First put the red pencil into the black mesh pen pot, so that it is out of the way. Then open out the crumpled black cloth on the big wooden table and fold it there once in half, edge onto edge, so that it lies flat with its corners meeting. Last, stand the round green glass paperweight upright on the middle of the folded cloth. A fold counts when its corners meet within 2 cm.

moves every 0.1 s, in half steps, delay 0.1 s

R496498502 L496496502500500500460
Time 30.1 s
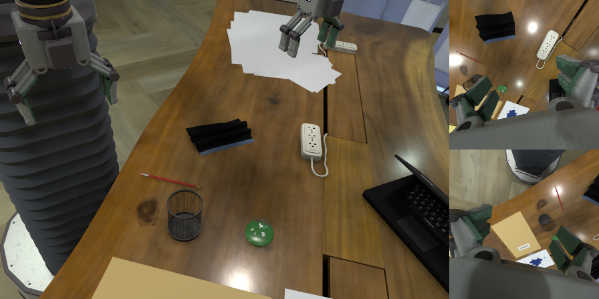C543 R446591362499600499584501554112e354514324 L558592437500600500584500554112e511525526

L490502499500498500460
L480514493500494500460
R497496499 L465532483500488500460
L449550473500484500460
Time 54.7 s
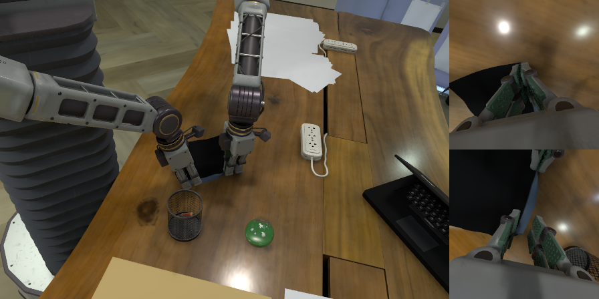C543 R492676405528595511538499407032e401569353 L524677416500600500538500408002e520569504

R498492501e492514498
hold
hold
hold
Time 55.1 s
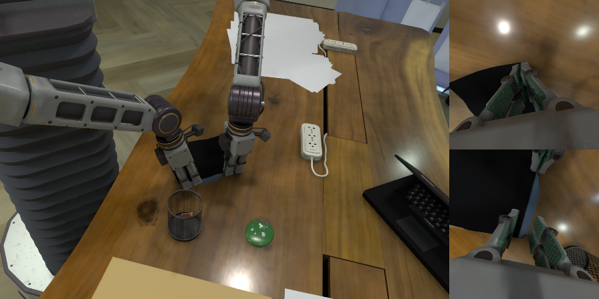C543 R492675405529595511538499407031e399572353 L524677416500600500538500408002e520570504

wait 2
R497500499
R498504496
R497506495502500499500
R497508495
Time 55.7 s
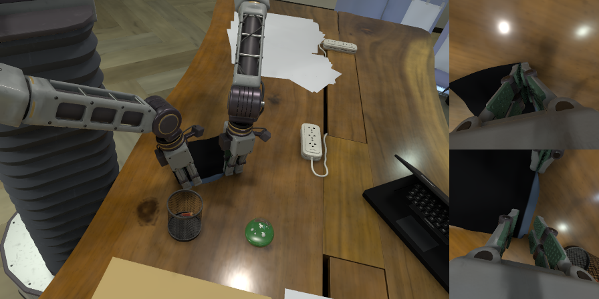C543 R492676404529595511538499407031e399572352 L524677416500600500538500408002e520570504

R495508496
R495506496
hold
R495504496
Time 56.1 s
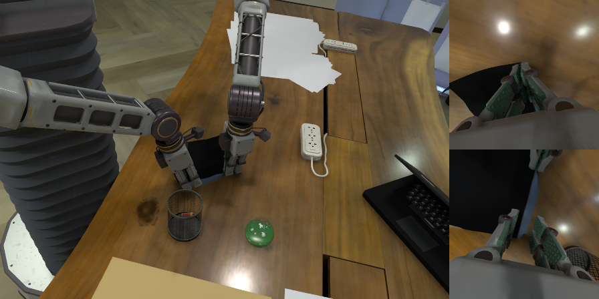C543 R492676404529595512538501407032e398573352 L524677416500600500538500408002e520570504

hold
hold
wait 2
R496502500498500501468
hold
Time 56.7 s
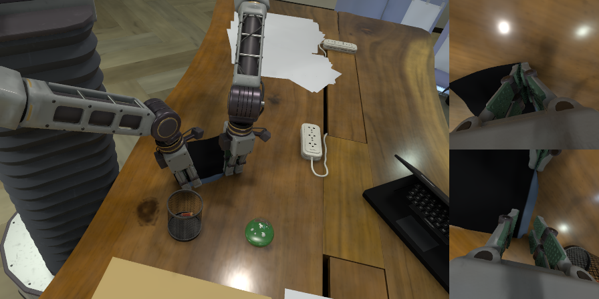C543 R492676404529595512538501407032e398573352 L524677416500600500538500408002e520570504

hold
R497502499
hold
hold
